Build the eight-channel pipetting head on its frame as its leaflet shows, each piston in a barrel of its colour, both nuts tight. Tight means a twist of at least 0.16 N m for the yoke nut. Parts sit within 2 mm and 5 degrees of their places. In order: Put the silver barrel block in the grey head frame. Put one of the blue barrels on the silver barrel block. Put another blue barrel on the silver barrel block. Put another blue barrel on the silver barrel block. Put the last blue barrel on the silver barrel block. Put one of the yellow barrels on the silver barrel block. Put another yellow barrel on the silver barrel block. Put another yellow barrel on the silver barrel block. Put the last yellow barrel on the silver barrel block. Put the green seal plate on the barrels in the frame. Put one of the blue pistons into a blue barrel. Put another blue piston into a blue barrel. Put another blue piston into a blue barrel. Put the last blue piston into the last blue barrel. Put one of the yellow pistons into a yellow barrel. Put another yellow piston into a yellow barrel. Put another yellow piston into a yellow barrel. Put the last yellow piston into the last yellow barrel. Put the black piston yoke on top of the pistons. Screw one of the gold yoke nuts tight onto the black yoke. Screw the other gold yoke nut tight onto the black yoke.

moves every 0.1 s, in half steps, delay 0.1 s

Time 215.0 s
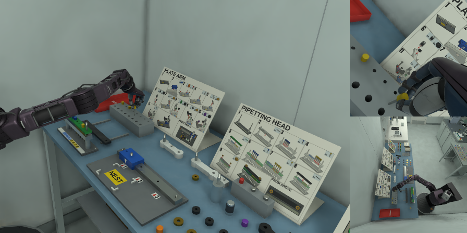C526 R456661603500600500566500575007t513527605i521547606m505547606r492534553l482533548e419620522

hold
hold
hold
R478492483
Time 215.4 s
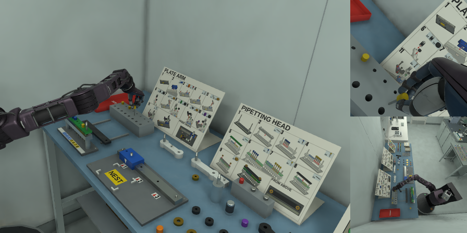C526 R456661603500600500566500575007t513527605i521547606m505547606r492534553l482533548e419620521

R458486466500502500500
R437478447e502476432
R422476435
R415472429498502500500
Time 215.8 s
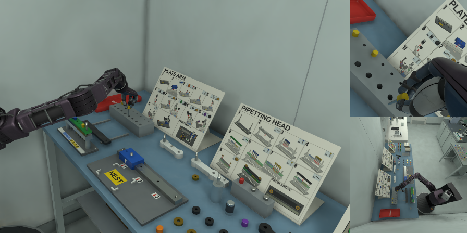C526 R447658596500600501566499575007t513527605i521547606m505547606r492534553l482533548e419617513

R415472427
R415472429
R413472427500502502500e493498432
R413472427e491498438
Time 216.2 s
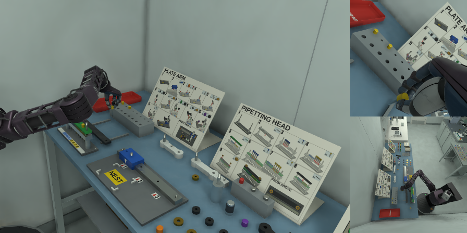C526 R431653582501600501567499574007t513527605i521547606m505547606r492534553l482533548e419616498

R413472427498502502500
R413474429e487496450
R417476430498502502500e477480448
R422490436e473476450
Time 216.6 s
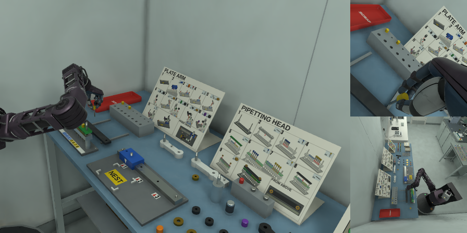C526 R414648567501600501568499573007t513527605i521547606m505547606r492534553l482533548e417615486

R437508447e478486458
R462528468
R484538488
R496530499
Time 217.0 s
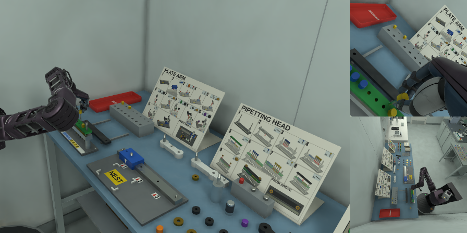C526 R403650558501600501569499573007t513527605i521547606m505547606r492534553l482533548e413613478

hold
hold
hold
hold
hold
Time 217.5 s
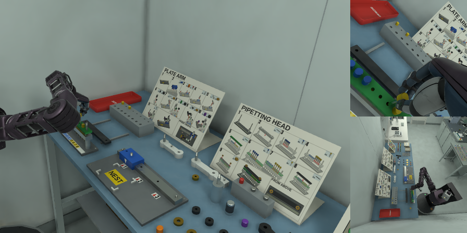C526 R403653558500600500569500573007t513527605i521547606m505547606r492534553l482533548e414614478

R499500504
hold
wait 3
R500502502
R500508502
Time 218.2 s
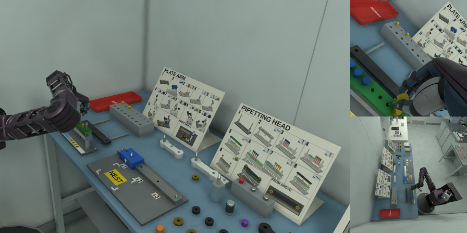C526 R403653558500600500569500573007t513527605i521547606m505547606r492534553l482533548e414614478

R498512500e508516503
R498510500e508516503
hold
hold
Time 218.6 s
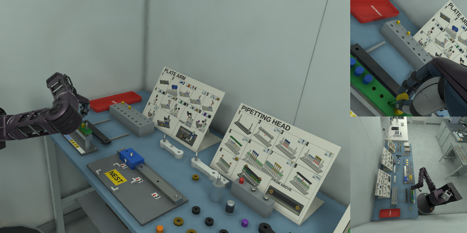C526 R403655558500600500569500573007t513527605i521547606m505547606r492534553l482533548e415616479

hold
R498500500
R498504500
R498508500
R498512502
hold
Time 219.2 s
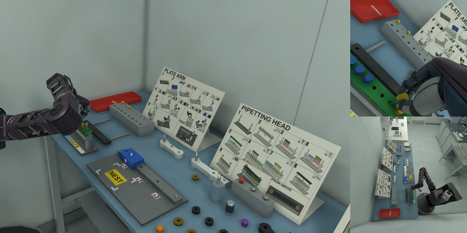C526 R403656558500600500569500573007t513527605i521547606m505547606r492534553l482533548e415617479

hold
hold
R500516502
R500532502
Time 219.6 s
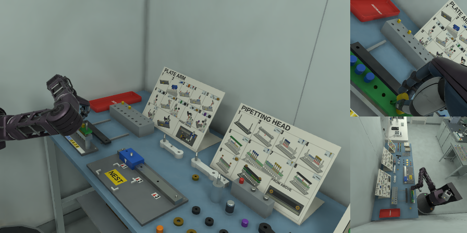C526 R403657558500600500569500573007t513527605i521547606m505547606r492534553l482533548e415617479

R500540502e512530504
R500534502
R500520502
hold
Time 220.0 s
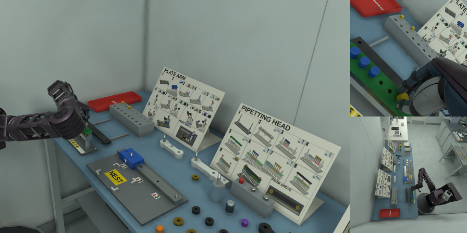C526 R404664558500600500569500573007t513527605i521547606m505547606r492534553l482533548e417621480

hold
hold
Rt500503499i499498499m500499500
R500498502t500501500i500501500m500500501
R501476504t500498500i500502500m500502500
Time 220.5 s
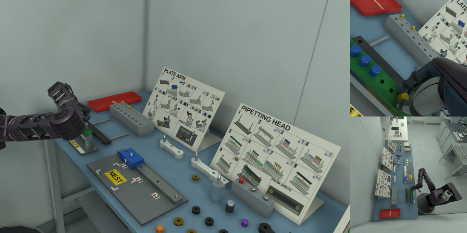C526 R404664558500600500569500573007t513526605i520546606m505547605r492534553l482533548e417622480

R508456515t500496500i500504500m500504500
R526462548t500490499i500513499m500512499r500500501
R543486581t500491499m500510500l500500501
R557506599t500497500i500508500r500500502e502464573
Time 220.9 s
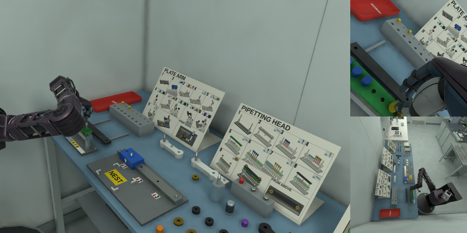C526 R406658562500600500569500573016t513522605i520551606m505551606r492534553l482533548e417618482

R560512603500498498500t500502500i499502500m500502500e501470579
R560512603l500500501e500478585
R560514603502498498500e506498588
R560514603i500499500e508516590
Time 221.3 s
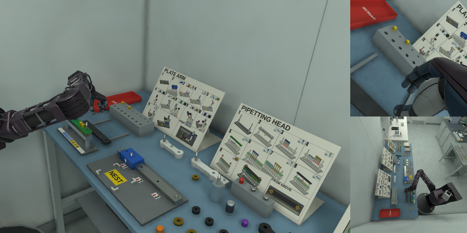C526 R418660582500600499568501573026t513519605i520559606m505558606r492534555l482533549e417611499

R560516603e501518591
R558514603502498498500e493516594
R558512601e487516595
R560512603502498498500
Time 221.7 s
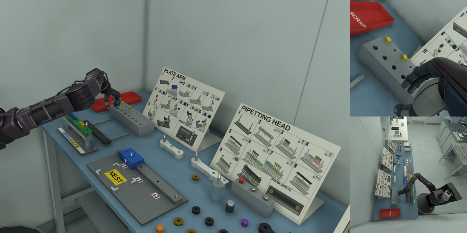C526 R430663603500600499567501574025t513520605i520558606m505558605r492534555l482533550e417614518

R560516601
R554524592
R544534577
R526542546
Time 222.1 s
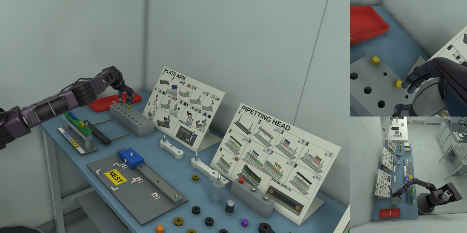C526 R443666623499600499566501575025t513520605i520558606m505558605r492534555l482533550e412621539

R511544520
R502528502
hold
hold
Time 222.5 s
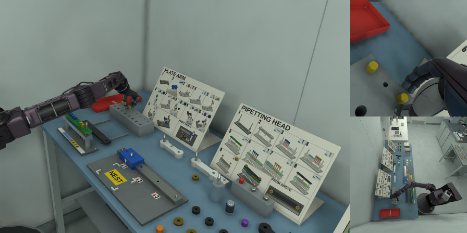C526 R446674629500600500567500575025t513520605i520558606m505558605r492534555l482533550e410628547

hold
hold
hold
R496498499
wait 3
Rt500505500i500494500m500494500
hold
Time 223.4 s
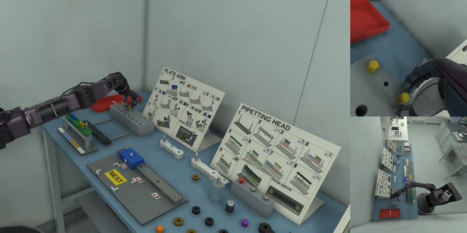C526 R446674629500600500567500575025t513520605i520558606m505558605r492534555l482533550e410628546

Rt500505500i500494500
Rt500505500i500493500m500494500
Rt500504500i500494500m500494500
Rt500505500i500493500m500494500
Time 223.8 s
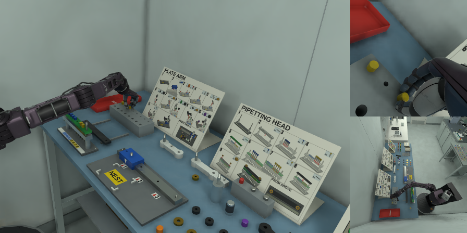C526 R446674629500600500567500575013t513526605i520551606m505552606r492534555l482533550e410628546

Rt500500499i500493499
Rt500504499i500497499m500498499
R496488497r500500498l500500499
R496468497i499500499l500500498
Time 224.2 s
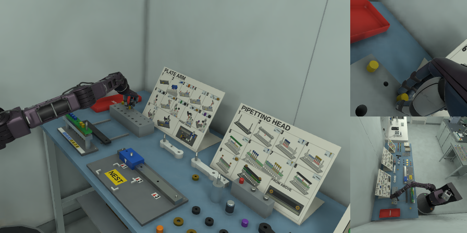C526 R446674629500600500567500575008t513525605i521546606m505547606r492534555l482533550e410628546

R493446495e494472497
R485432490e493460489
R473440480
R462464468
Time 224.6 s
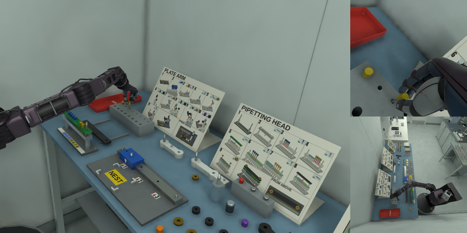C526 R445666628500600500567500575008t513527605i520547606m506548606r492534553l482533548e409623545

R464486469
R478496481
hold
hold
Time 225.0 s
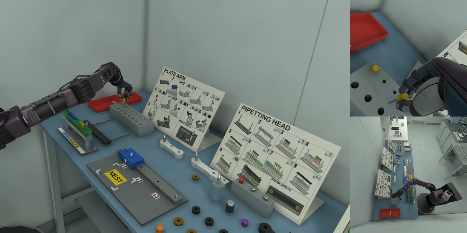C526 R439661623501600500567499575008t513527605i520547606m506548606r492534553l482533548e412617538

hold
R483492477
R468486453
R452478427500502500500e517464424
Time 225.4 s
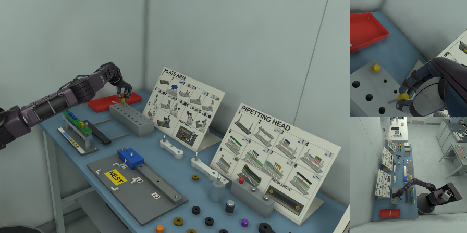C526 R438660620500600500567500575008t513527605i520547606m506548606r492534553l482533548e413616533

R442474413e514464413
R437472404500504502500e511468407
R435472402498504502500
R435472402498504502500
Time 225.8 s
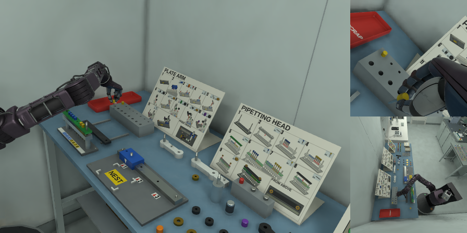C526 R428656605501600501568499574008t513527605i520547606m506548606r492534553l482533548e415610520

R435472402498504502500
R437474402e497494419
R437474404498504500500e493492422
R435472404e485486421
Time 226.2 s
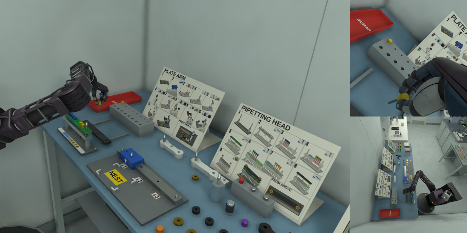C526 R416651586500600501570499572008t513527605i520547606m506548606r492534553l482533548e416608502

R436474406498504502500e484492425
R442490413e487502434
R452508427498502502500e489508446
R470528455e498514469
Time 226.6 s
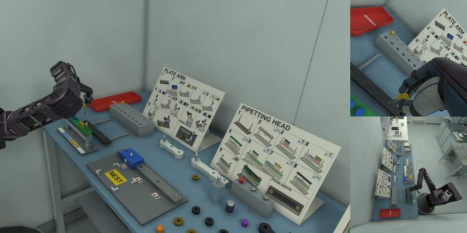C526 R403647567500600501571499570008t513527605i520547606m506548606r492534553l482533548e413607487

R486538484
R496530499
hold
hold
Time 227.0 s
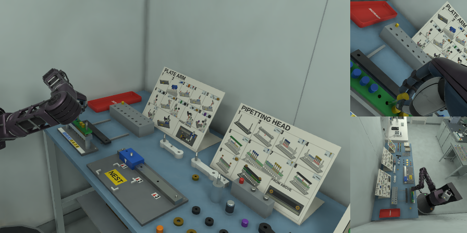C526 R400653561500600500572500570008t513527605i520547606m506548606r492534553l482533548e413610484

hold
R498500502500502500500
R499500504
R499506504
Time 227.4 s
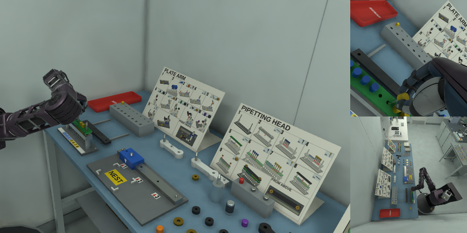C526 R400653561500600500572500569008t513527605i520547606m506548606r492534553l482533548e413610484

R498512502
hold
hold
hold
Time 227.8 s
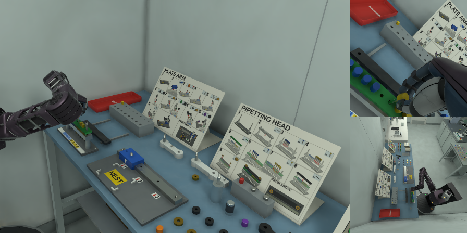C526 R400655562500600500572500569008t513527605i520547606m506548606r492534553l482533548e414610484

hold
hold
R500500502
hold
R500500502
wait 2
R498502502
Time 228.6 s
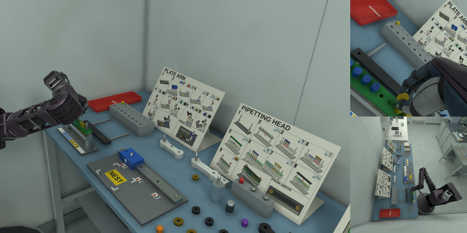C526 R400655562500600500572500569008t513527605i520547606m506548606r492534553l482533548e414610484

R498506500
R498510500
R498510500
R498508502
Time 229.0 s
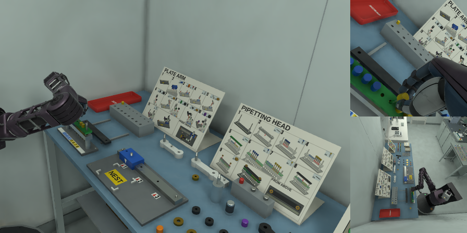C526 R400656562500600500572500569008t513527605i520547606m506548606r492534553l482533548e414611484

hold
hold
hold
R500516502
R499532504
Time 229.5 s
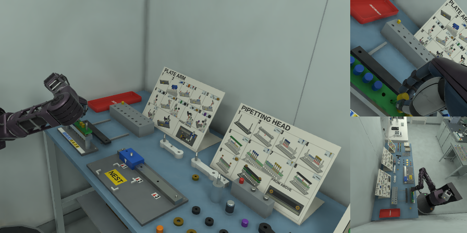C526 R400657562500600500572500569008t513527605i520547606m506548606r492534553l482533548e414611485

R499538504
R499530504
R498518502
hold
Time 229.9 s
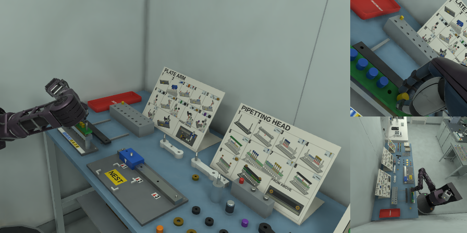C526 R400663562500600500572500569008t513527605i520547606m506548606r492534553l482533548e416613486

hold
hold
Rt501502500i500499500m500499500
R500498502t500501500i500500501m500500501
R501478506t500498500i500502500m500502500
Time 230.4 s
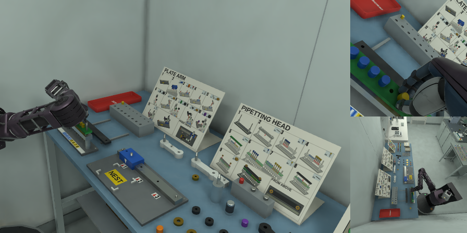C526 R400664562500600500572500569009t513527605i520548606m506548606r492534553l482533548e416614486

R504460515t500496500i500505500m500505500e488476502
R518462547500498498500t500491499i500511499m500511499r500500501l500500501
R531480579t500492499m500509499
R541500599498496500500t500497499i500506499r500500502
